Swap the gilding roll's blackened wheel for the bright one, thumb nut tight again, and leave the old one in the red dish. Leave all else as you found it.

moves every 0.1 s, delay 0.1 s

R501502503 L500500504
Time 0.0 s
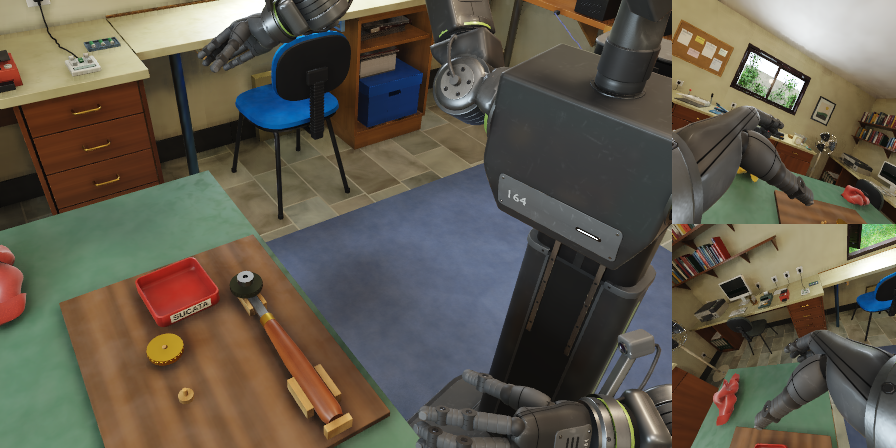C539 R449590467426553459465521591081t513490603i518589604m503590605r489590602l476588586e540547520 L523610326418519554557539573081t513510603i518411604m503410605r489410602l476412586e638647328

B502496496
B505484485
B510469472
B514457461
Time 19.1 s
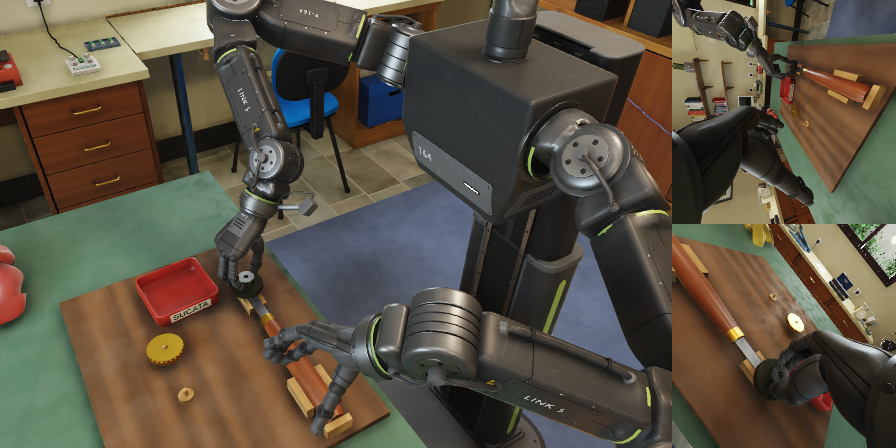C539 R461665423501600503447503415020t513524604i520558605m504555605r492534548l482534544e456582504 L487635346442576473542500409081t513510603i518411604m503410605r489410602l476412586e591625331

R499500501497458500500
R500500501497469500500
R500500501498474499500
R500501501499476499500t500510497i499492498r499501499l500501499e508463475
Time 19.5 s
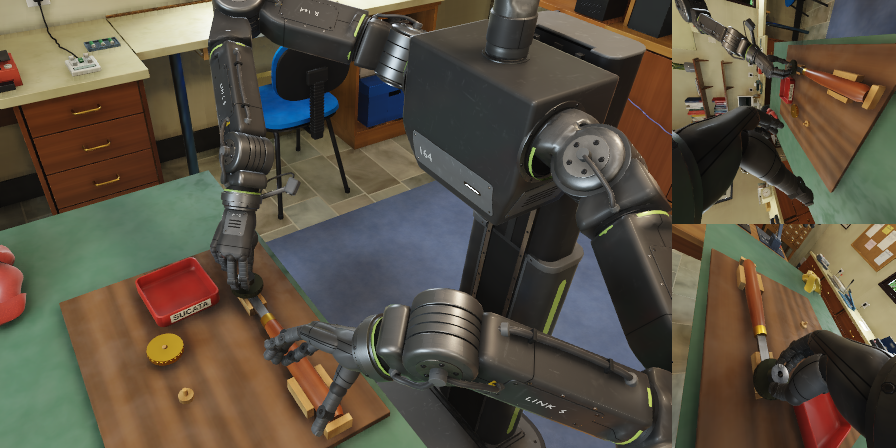C539 R461665423500600500488500401020t513524604i520558605m505556605r492535548l482534544e457580508 L488635346442576473542500409081t513510603i518411604m503410605r489410602l476412586e591625331

R499501500500477500500e505477481
R499501499500473501500
R499500500500466501500e491551525
R500500502499458500500
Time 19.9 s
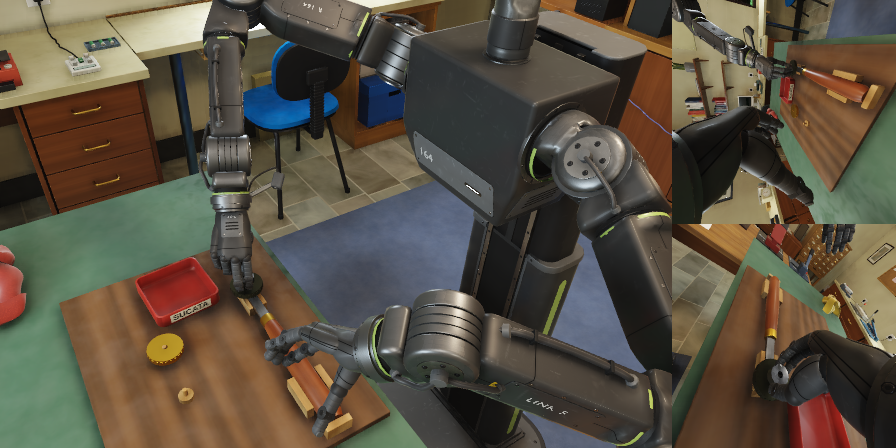C539 R461665423499600501518502402021t513522604i520556605m505554605r491535547l482535543e457581507 L488635346441576473542500409081t513510603i518411604m503410605r489410602l476412586e591625331

R499500503499449499500t501512497i500495499r500501500
R500500502499440499500
R501500501499433499500e494530464
R501500500499429498500t500510497i498492498e496516450
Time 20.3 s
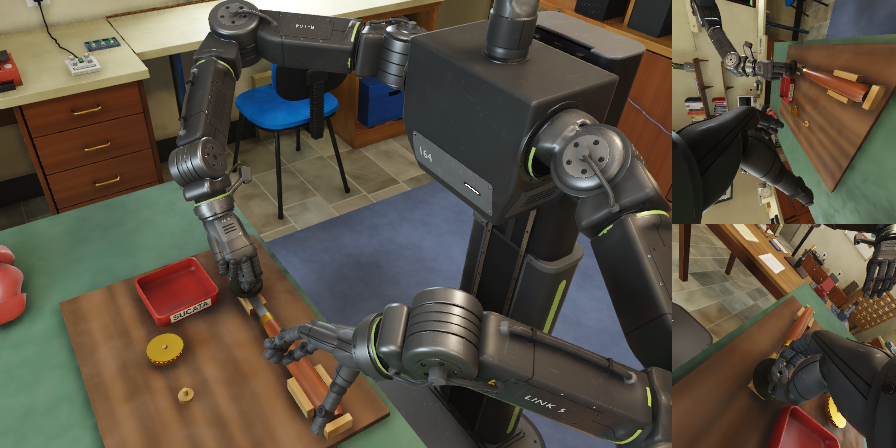C539 R460665423499600501572502431020t513524604i521558605m505555605r491536547l482535543e454597506 L488635346442576473542500409081t513510603i518411604m503410605r489410602l476412586e591625331

R501500500499443498500
R501500501499465499500
hold
Rt499507498i500494499m500495498
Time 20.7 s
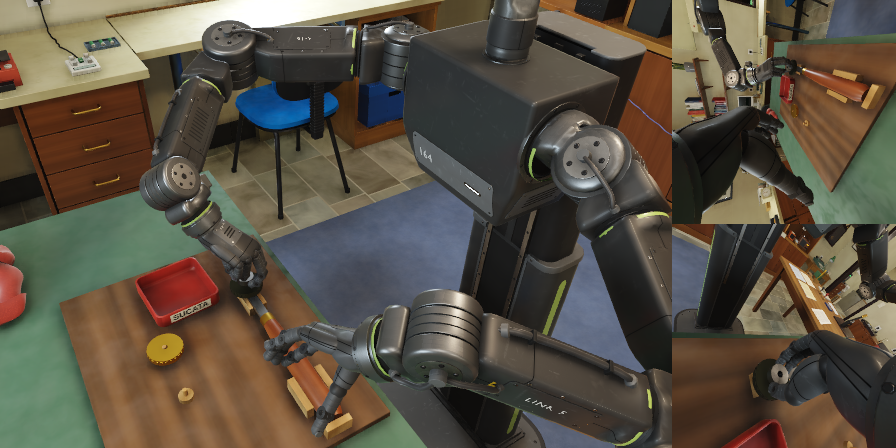C539 R461665423500600500596500472021t513523604i520558605m505555605r491536547l482535543e453600496 L488636346442576473542500409081t513510603i518411604m503410605r489410602l476412586e591625331

Rt499506498i500495499
Rt500507498
R500500501t500505499i499497499m500497499
R500500501500502500500t500501500i500499500m500499500
R500500501500506500500t500499500i500501500m500501500
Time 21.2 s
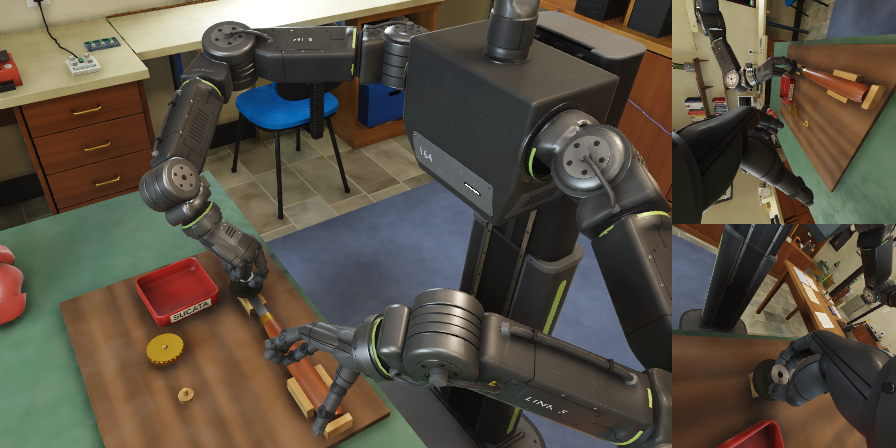C539 R461665423500600500597500474021t513523604i520557605m505555605r491536547l482535543e453600494 L488635346442576473542500409081t513510603i518411604m503410605r489410602l476412586e591625331

R500500501500514500500t500499500i500501500m500502500e500495509
R500500502500526500500t500498500i500502500m500502500
R501501502500543500500t500497500i500503500m500502500e502487534
R501501502500558500500t500497500m500504500r500499501l500499501
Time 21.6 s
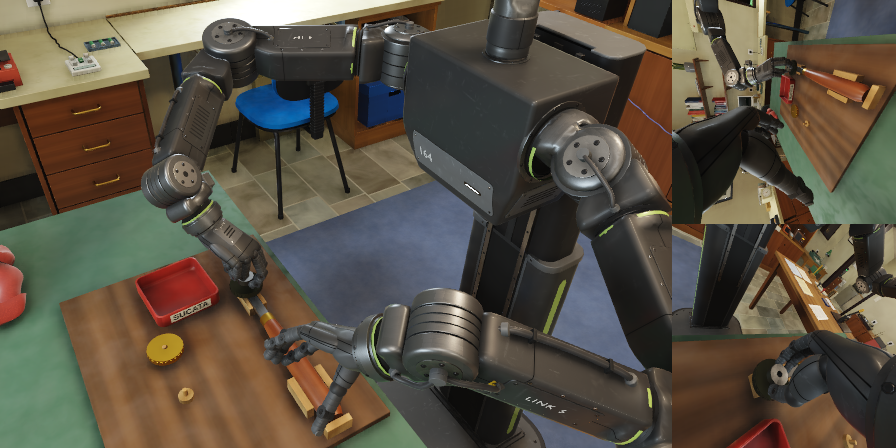C539 R460665423500600500590500457025t513521604i521560605m505558605r491536547l482535543e453598500 L488635346442576473542500409081t513510603i518411604m503410605r489410602l476412586e591625331

R501501502500567501500t500497500r500500503
R501500501499567500500i499500500r500500504l500498504e508457524
R502499501498556500500r500499503l500499503
R502498501497544499500r500500502e509448492
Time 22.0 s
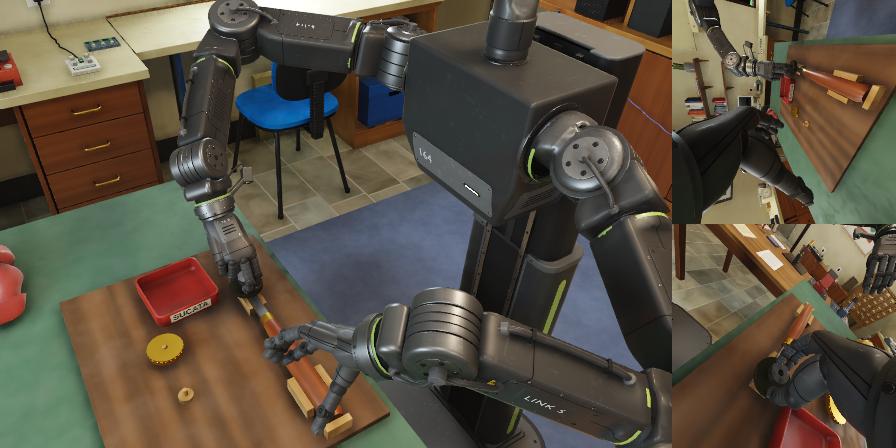C539 R460665423499600502539503408031t512518604i520561605m505561605r491536550l482533545e456587508 L488635347441576473542500409081t513510603i518411604m503410605r489410602l476412586e591625331

R502499501498535499500r500500502l501500501e508458487
R503499502499530499500r500500502l501500501e505476494
R505501502500534499500l500500501
R504501501500547500500r500500501l500500501e494534519
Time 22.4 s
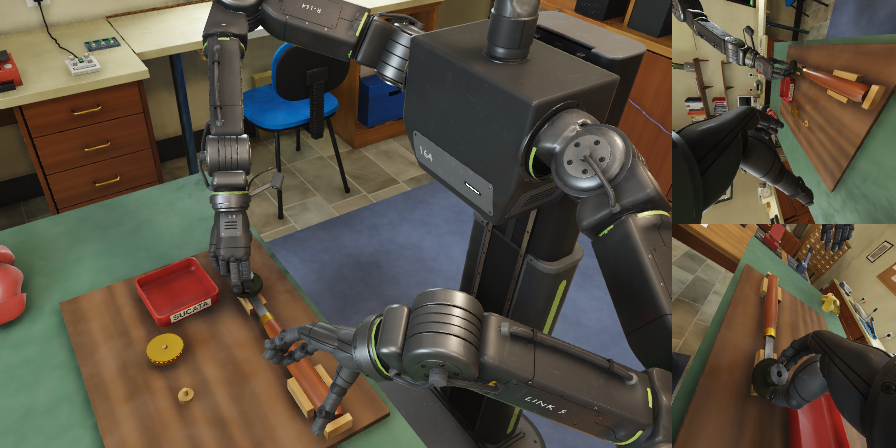C539 R460665423500600501503501400031t512517604i520561605m505561605r491535553l482533547e457577506 L488635346442576473542500409081t513510603i518411604m503410605r489410602l476412586e591625331

R501500500498560501500r500500501l500500501e493541508
R498498499497569502500l500500501
R497498498497573503500l500500501e493522466
R499499498498574502500r500499501l500500501e496504444
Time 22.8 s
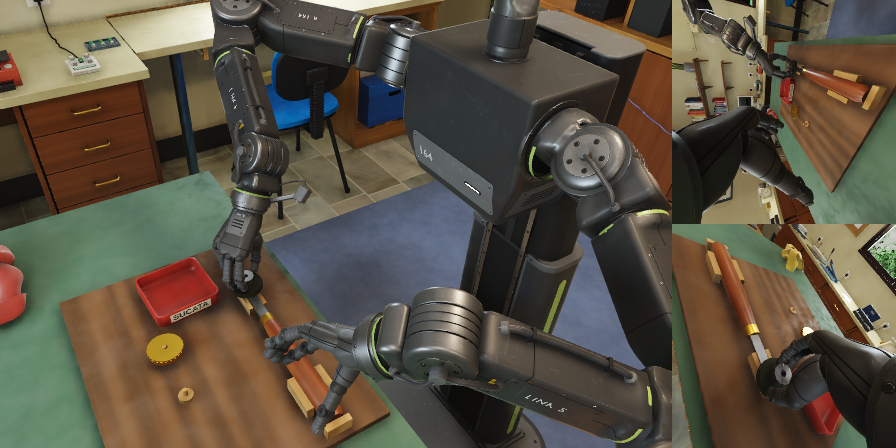C539 R461665424502600502439502421032t512517604i520561605m505562605r491535554l482533548e455591506 L488635347442576473542500409081t513510603i518411604m503410605r489410602l476412586e591625331

R501500499500573502500l501500501e504478424
R502500500501573502500e516454411
R501499501501573502500r500499501l501500501e529445409
R500498501502574502500l500500501e536451417
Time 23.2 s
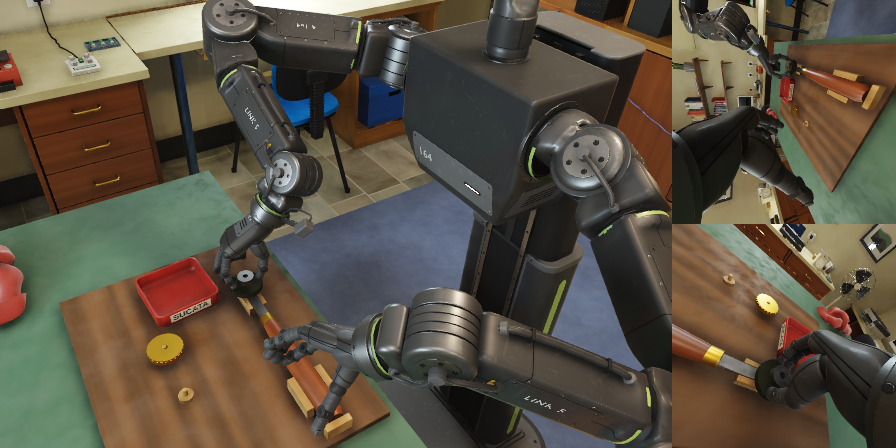C539 R461665423502600499402502480032t512517604i520561605m505562605r492534555l482533549e455586488 L487635346442576473542500409081t513510603i518411604m503410605r489410602l476412586e591625331

R500498501502574502500e537464430
R500499501502574501500e538473440
R501499501501565501500e534480452
R501499500501544501500
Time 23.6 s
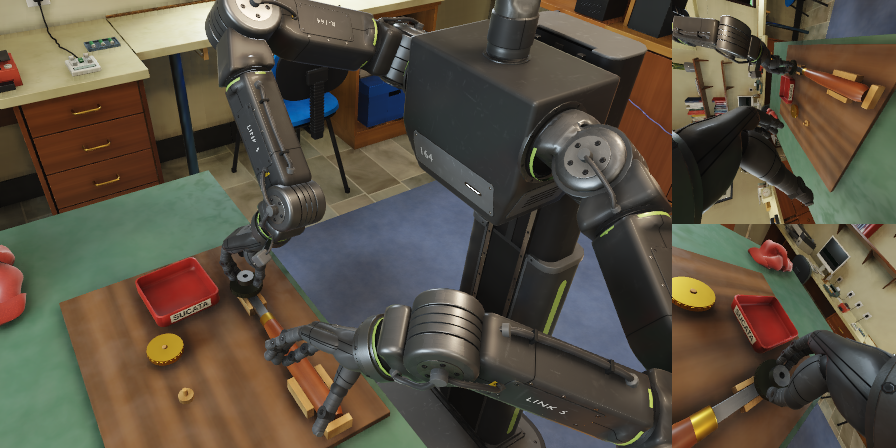C539 R461665423501600500419501558032t512517604i520561605m505562605r492533556l482533550e465573464 L488635346442576473542500409081t513510603i518411604m503410605r489410602l476412586e591625331

hold
R501499500500509500500
R501500501
hold
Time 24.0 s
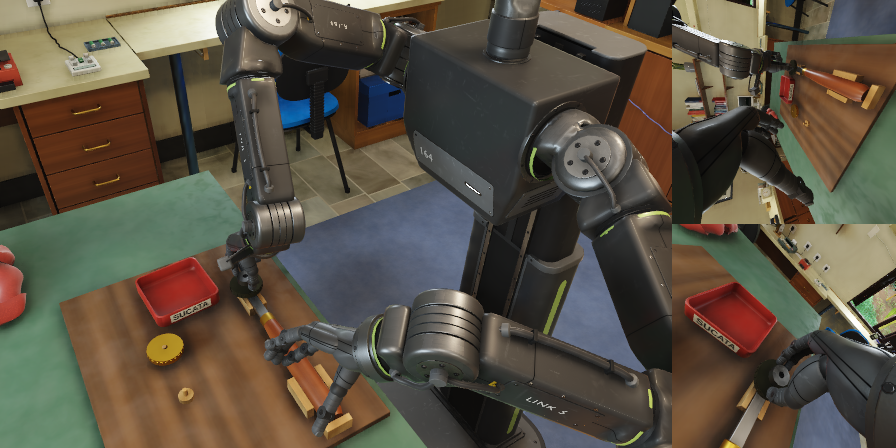C539 R461665423500600500447500585032t512517604i520561605m505562605r492533556l482533550e470570456 L488635346442576473542500409081t513510603i518411604m503410605r489410602l476412586e591625331

Rt500501501i500498500m500498500
Rt500504501i500495500m500495500
R500501501500499500500i500495500m500495500
R500501502500498500500t500506500i500499500m500499500
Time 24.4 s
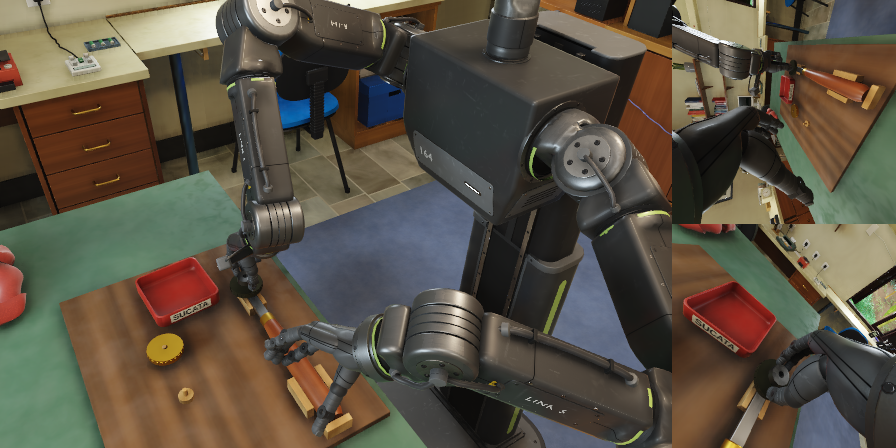C539 R461665423500600500447500585027t512519605i520559606m505559606r492533556l482533550e470570456 L488635346442576473542500409081t513510603i518411604m503410605r489410602l476412586e591625331

R501501501500496500500t500504499i500498499m500498499
R501501501500488500500t501507498i500496499m500496498r500501498l500500498
R501501501500477500500t501511496i499493498m500494497r500500497e505488503
R500500502500460500500t501511497m500493498l501500498
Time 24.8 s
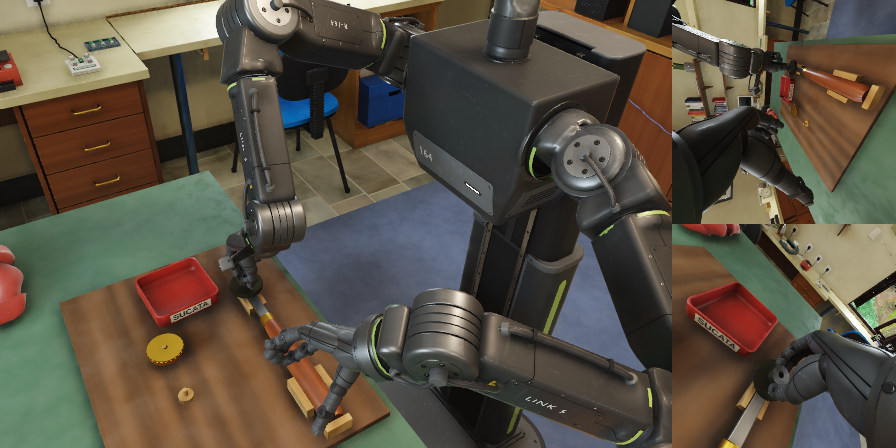C539 R461665423500600500443500582023t513523604i520558605m505558605r492534555l482533550e470570456 L488635346442576473542500409081t513510603i518411604m503410605r489410602l476412586e591625331

R500500503500445500500t500511497i499493498m500493498r500500498l501501498e494486522
R501500503500435500500r500500498e478498540
R501500502500431500500r500500498l500500498e471505552
R501500502499430500500t499512497r500500498l500500498e469510562
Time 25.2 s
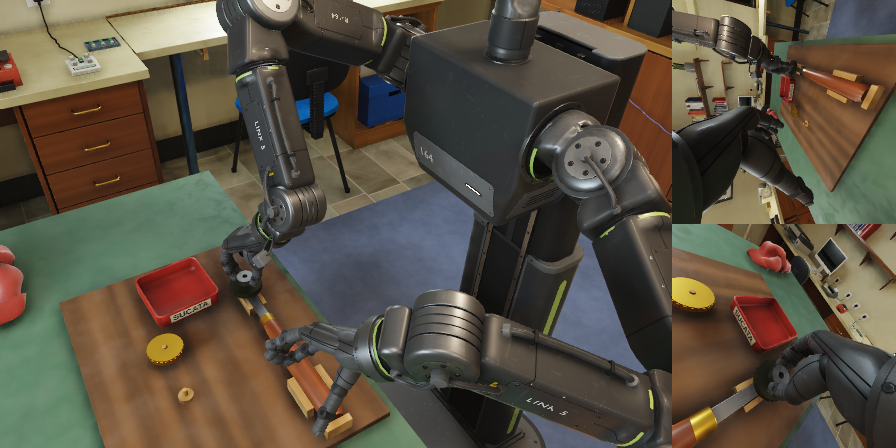C539 R461665423500600501405500532021t514523604i520556605m505556605r492534552l482534547e466568466 L488635346441576473542500409081t513510603i518411604m503410605r489410602l476412586e591625331

R501500502499429499500e468521575
R502500502499428500500r500500498l500500498e469532588
R501500502499428500500e475541594
R500500502498428501500e485541589
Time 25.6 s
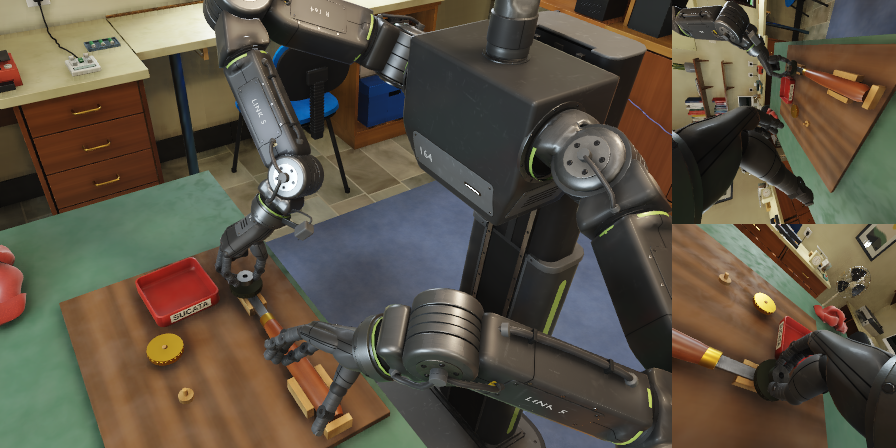C539 R461665423501600501411502454020t514524604i520556605m505556605r492534550l482534544e457576491 L488635346441576473542500409081t513510603i518411604m503410605r489410602l476412586e591625331

R499501503498429500500t499512496r500501498l500501499e495533573
R498500502498439500500e501517548
R498500501497453500500
R499500501497464500500t498510497r500501499l500501499
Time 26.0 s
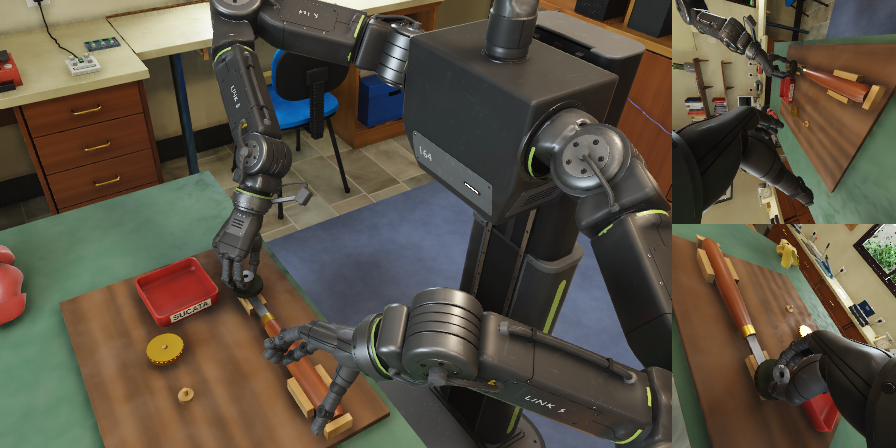C539 R461665423501600503460503408020t514524604i520557605m505557605r492534548l482534543e456584508 L488635346441576473542500409081t513510603i518411604m503410605r489410602l476412586e591625331

R499500501498469500500e506470486
R498500501499471500500e505473483
R498500500499470500500
R498500499499467500500e494534514
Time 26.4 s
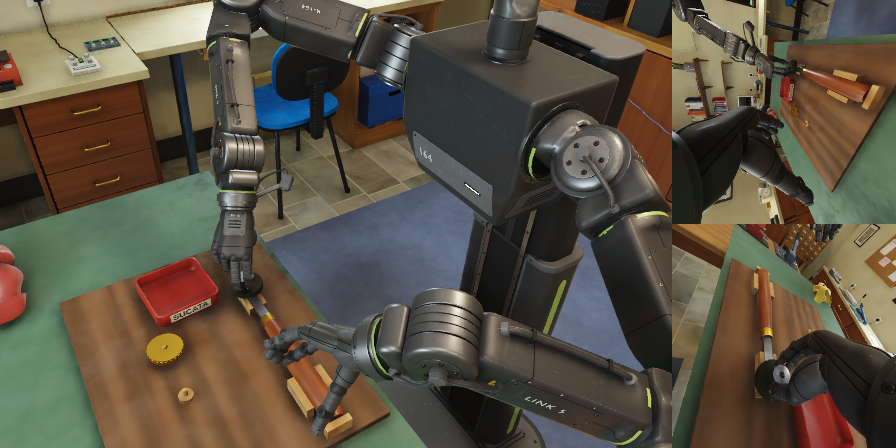C539 R461665423500600501503501400020t513524604i520557605m505557605r492535547l482535542e457578506 L488635346442576473542500409081t513510603i518411604m503410605r489410602l476412586e591625331

R499500500499463500500
R500500501499458499500
R500500501499448499500
R501500501500439498500
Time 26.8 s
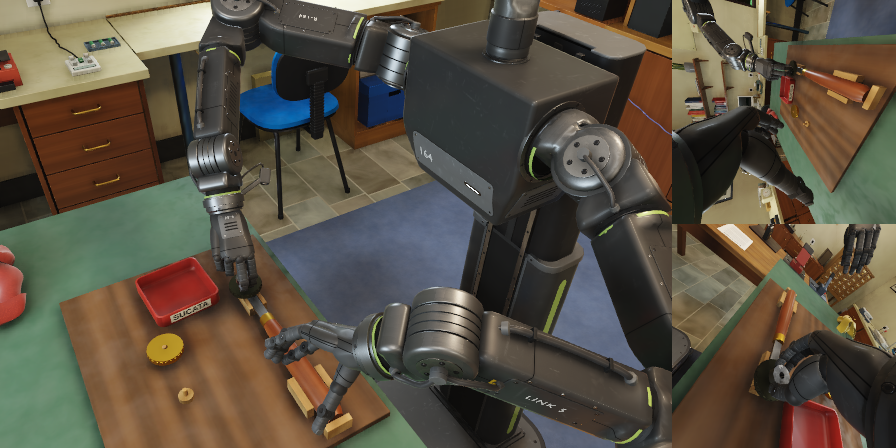C539 R460665423498600501543502410020t513524604i520556605m505557605r492535547l482535542e455593509 L488635346442576473542500409081t513510603i518411604m503410605r489410602l476412586e591625331

R501500501500432498500e495524460
R501500500499436498500e497511453
R501500500499455498500
hold
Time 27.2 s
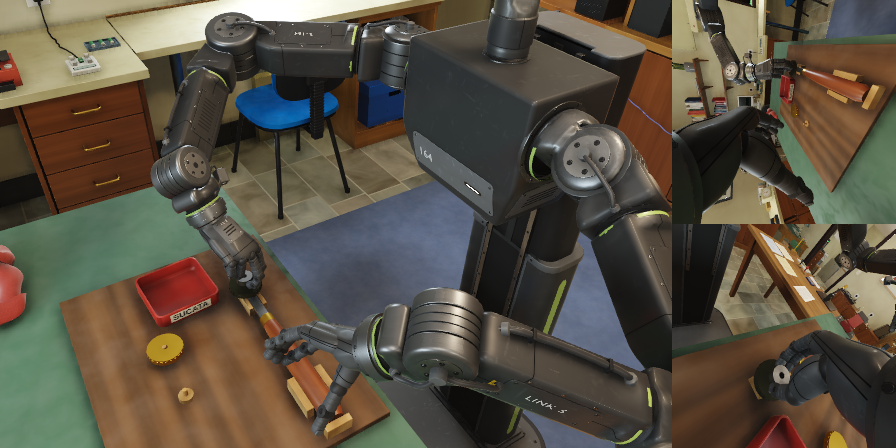C539 R460665423499600500592501460020t513523604i520556605m505557605r492535547l482535542e453599497 L488635346442576473542500409081t513510603i518411604m503410605r489410602l476412586e591625331

hold
hold
R501500500501499500500
hold
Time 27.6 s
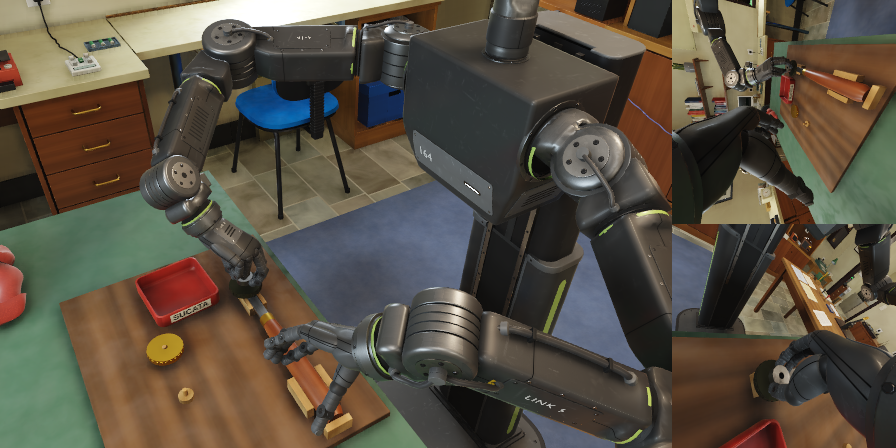C539 R460665423500600499596500472020t513523604i520556605m505557605r492535547l482535542e453599495 L488635346442576473542500409081t513510603i518411604m503410605r489410602l476412586e591625331

hold
hold
R501500501500502500500i499495499m500495498r500501500
R501500501500504500500t499505499i500498500m500498500
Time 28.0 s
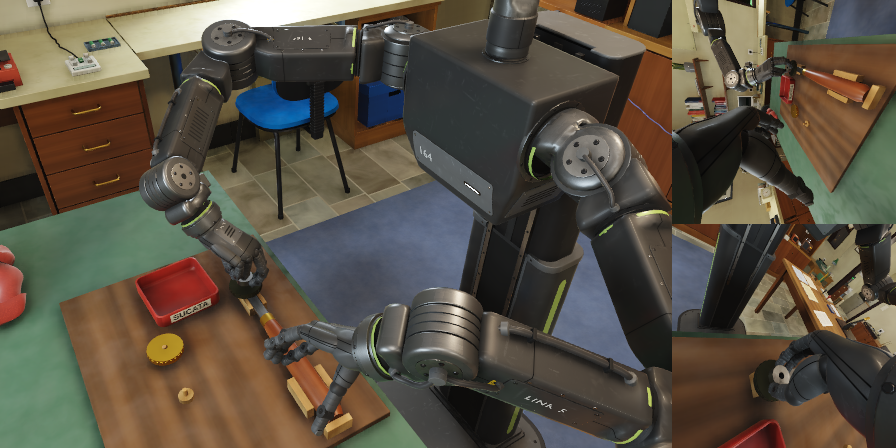C539 R461665423500600500596500472020t513523604i520556605m505557605r492535547l482535542e453599495 L488635346442576473542500409081t513510603i518411604m503410605r489410602l476412586e591625331

R501500501500512500500t500499500i500501500m500501500r500499500
R501500501500523500500t500499500r500499500
R500501501500540500500t500499500i500502500m500501500e501490531 Le497501500
R500501502500555501500t500498500i500502500m500502500
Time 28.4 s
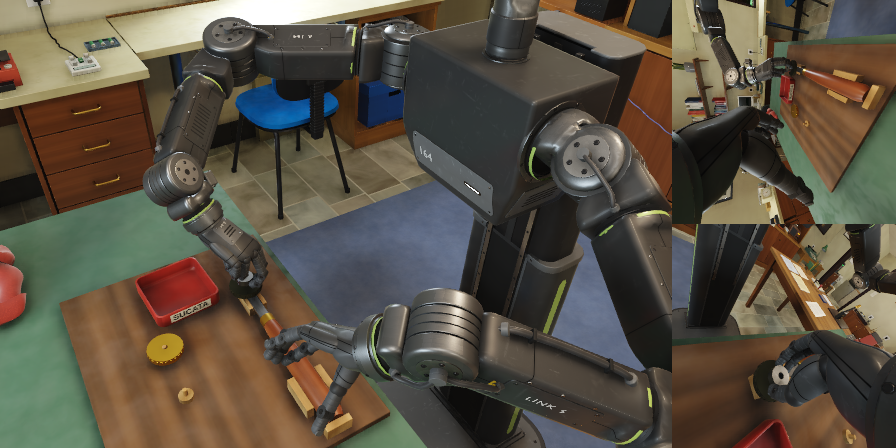C539 R461665423500600501587500451024t513521604i520558605m505558605r492535547l482535542e453598500 L488635346441576473542500409081t513510603i518411604m503410605r489410602l476412586e591625331

R500501503500565501500t500497500i500503500m500503500e506472540
R501500502499567500500
R502499501498558499500e508452510
R502499500497547499500e509447493
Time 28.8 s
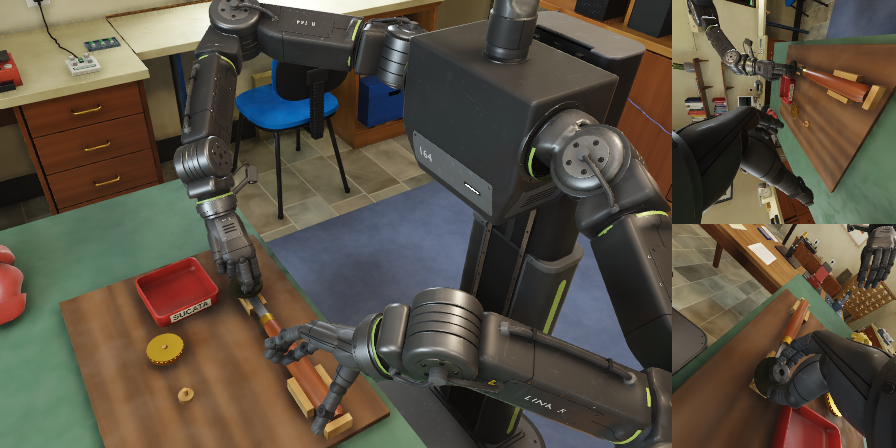C539 R460665423499600502534502406030t512519604i520561605m505561605r492535547l482535542e456588509 L488635346441576473542500409081t513510603i518411604m503410605r489410602l476412586e591625331

R503499501498537499500e508456488
R504500502499532499500t500499500i500499500r500500501l500499503e504484500
R505500502500535499500r500499505l500499502e498521518
R503501501500548500500t500499500i499500500r500499504l501498505e494545522
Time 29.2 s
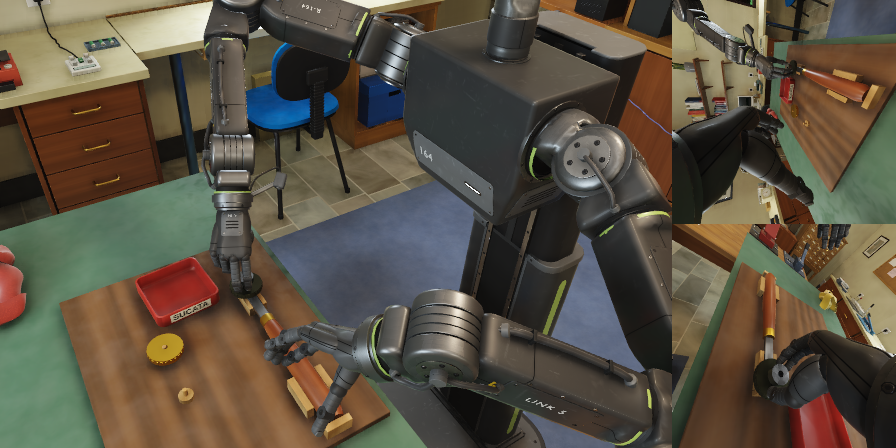C539 R461665423500600502499502400030t512518604i520561605m505561605r492535548l481535544e457579507 L488636346442576473542500409081t513510603i518411604m503410605r489410602l476412586e591625331

R499500501499562501500i500501500l500499502
R496498500498571503500r500500504e493533486
R497498499497574503500m500499500l500500501e494516461
R500498498498573502500r500500502e497491438
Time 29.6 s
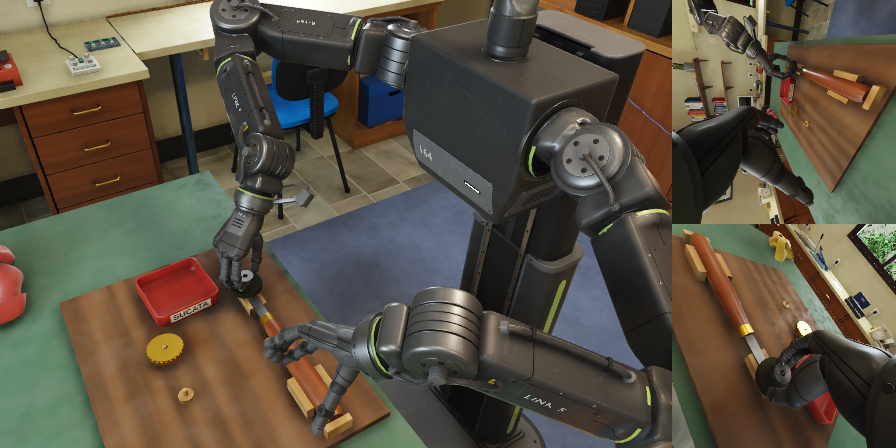C539 R461665424502600502430502429032t512518604i520562605m505562605r492534554l481533547e454594507 L488635347442576473542500409081t513510603i518411604m503410605r489410602l476412586e591625331

R502500498499573502500r500500501e504465420
R501500499501573502500l500500501e518444406
R500499501502573503500r500500501l500500501e530440407
R499498502502573503500l501500502e537448417
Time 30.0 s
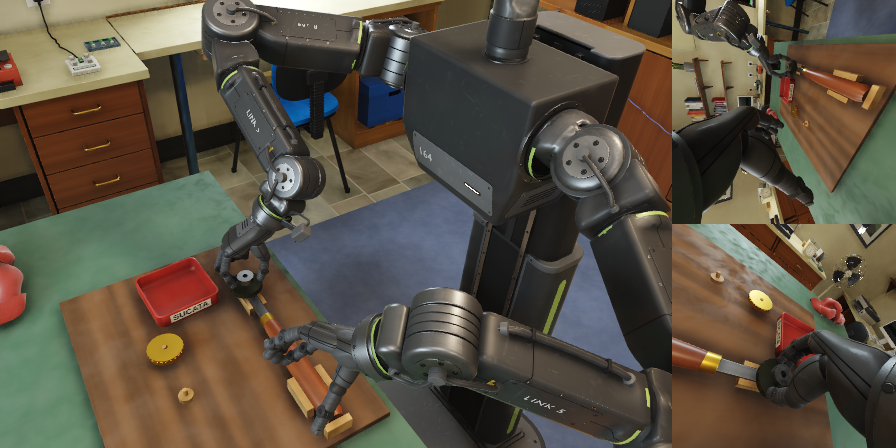C539 R461665423503600499400503502031t512518604i520562605m505561605r492534555l482533548e457581480 L488635346442576473542500409081t513510603i518411604m503410605r489410602l476412586e591625331

R499498502502574502500e537464432
R500498501502574502500e534477444
R500498500501565501500e527487459
R501499499501544501500
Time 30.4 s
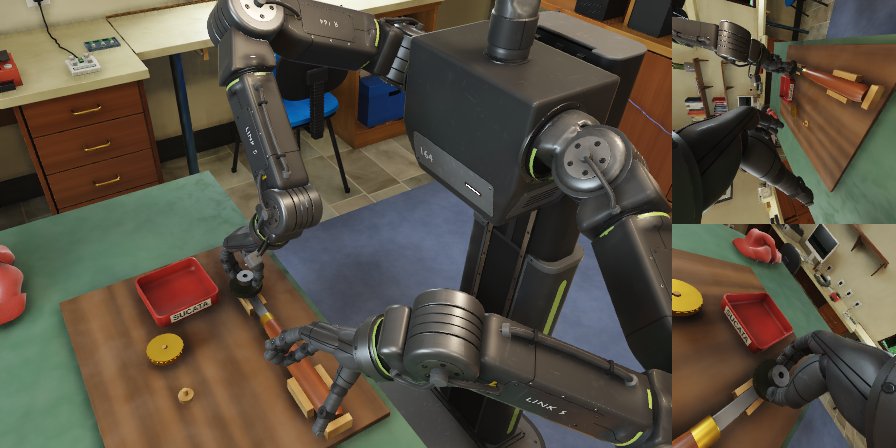C539 R461665423500600500426500567031t512518604i520562605m505561605r492534555l483533550e465573464 L488635346442576473542500409081t513510603i518411604m503410605r489410602l476412586e591625331

R501499500500523500500
hold
hold
R501501501
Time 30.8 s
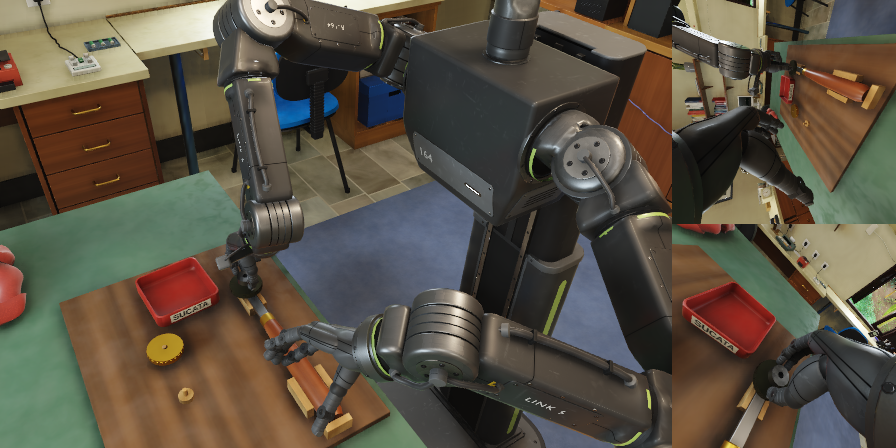C539 R461664423500600500448500585031t512518604i520562605m505561605r492534555l483533550e469572458 L488635346441576473542500409081t513510603i518411604m503410605r489410602l476412586e591625331

Rt500501500i500499500m500498500
Rt500504500i500496500m500495500e503497497
R500501502500499500500m500495500e505493497
R500500502500498500500t500504500i500496500m500495500e507491496
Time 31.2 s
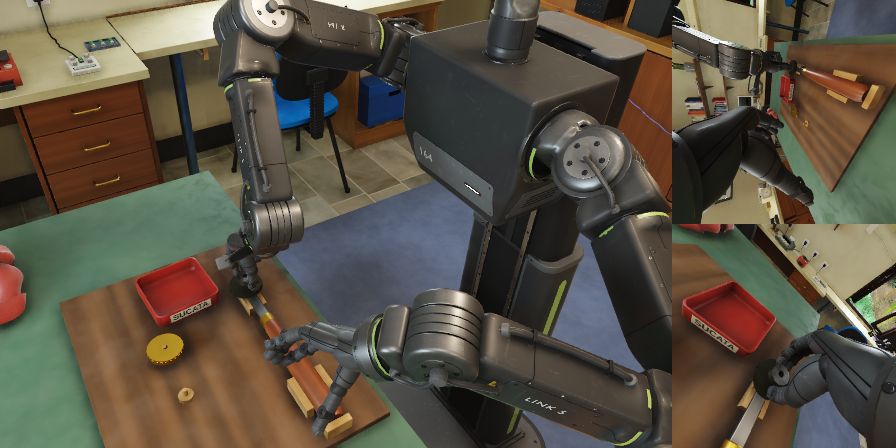C539 R461665423500600500448500585027t512520604i520559605m505559605r492534555l483533550e469572458 L488635346442576473542500409081t513510603i518411604m503410605r489410602l476412586e591625331

R501501502500496500500t500503500i500496500m500501500e508490496
R501500501500487500500t501500500i499500500m500499499e507489498
R501501501500476500500t500505499i499498499m500496498
R500501502500460500500t500508498i499496499m500494498r500500497l500500498
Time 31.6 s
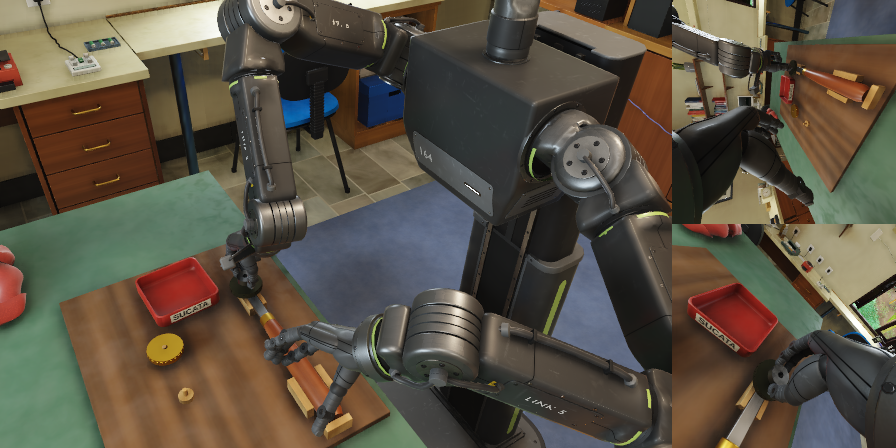C539 R461665423500600500438500578023t513522604i520558605m505557605r492534555l483533550e471568456 L488635346441576473542500409081t513510603i518411604m503410605r489410602l476412586e591625331

R500501502500446500500t499507498i500497499m500496499e490490524
R501500503500436500500t499507498i500496499m500496499l500500498e478498540
R501500502500431500500t499509498r500500498l500500498e473503550
R501500502499429500500t499511497m500495498r499500498e471508560
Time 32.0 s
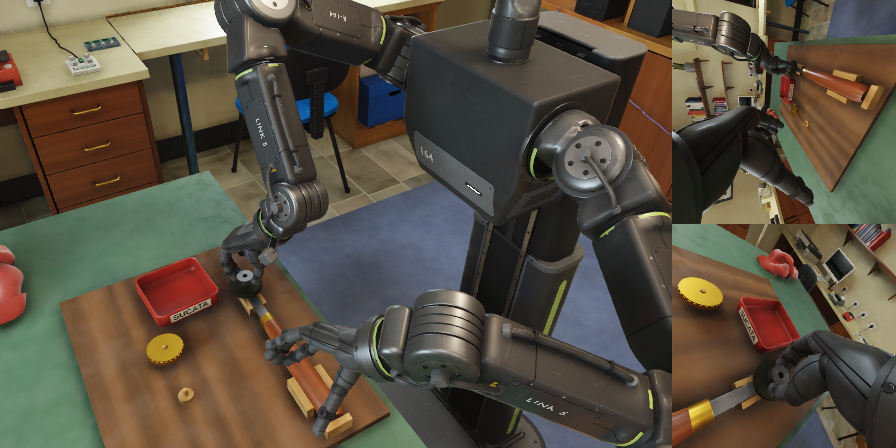C539 R461665423500600501403500524022t513522604i520557605m506556605r492534552l482533547e467567466 L488635346441576473542500409081t513510603i518411604m503410605r489410602l476412586e591625331

R501500502499428500500t499512497i499495499r499500498l500500498e468519575
R501500502499428500500r500500498e468532588
R501500502499428500500m499493498r500500498l500501498e474541594
R500500502499428500500t500511497r500501498e484541589
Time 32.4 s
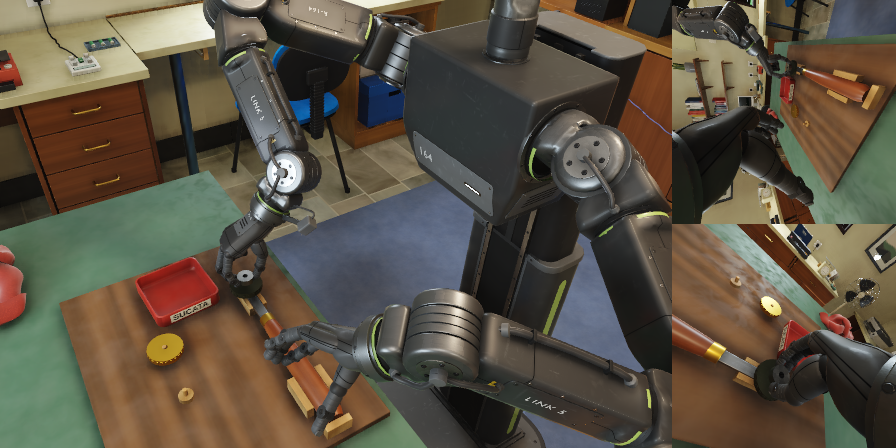C539 R461665423501600502416502446021t512523604i520556605m505557605r492534550l482534545e457575491 L488635346441576473542500409081t513510603i518411604m503410605r489410602l476412586e591625331

R499501503498429500500e494532574
R498500502497440501500e500518550
R498500502497455500500i500494499r500501499l500501499
R499500501497466500500
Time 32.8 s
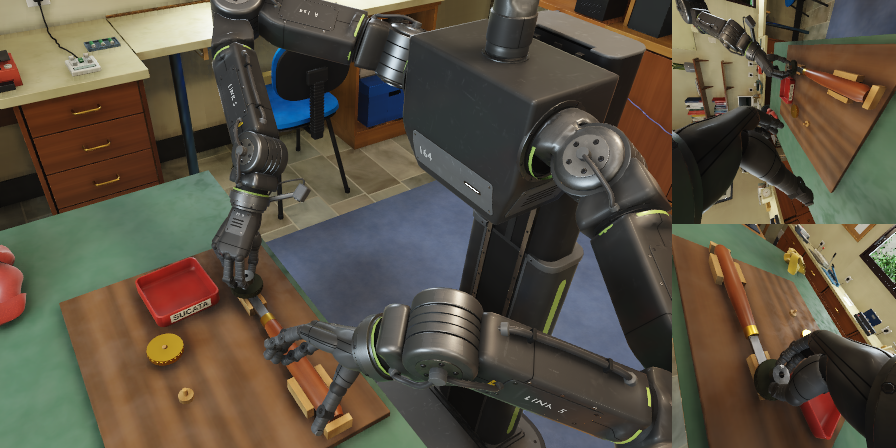C539 R461665423500600502471502404021t513523604i520557605m505557605r492535548l482535544e456583509 L488635346441576473542500409081t513510603i518411604m503410605r489410602l476412586e591625331

R499501501499472500500e506473488
R499501501499475500500e507468480
R498500501499476500500e504482487
R498500499499471500500t499511497r500501499
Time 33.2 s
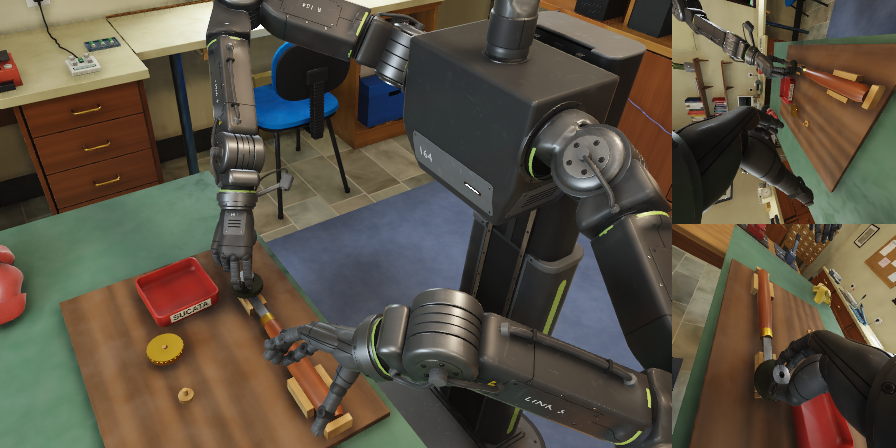C539 R461665423500600501501501400020t513523604i520556605m505556605r492535548l482535543e458576505 L488635346441576473542500409081t513510603i518411604m503410605r489410602l476412586e591625331

R499501499500465500500e491550520
R501501501500459499500
R500500502499450499500i499496499m501495499
R500500502499441499500
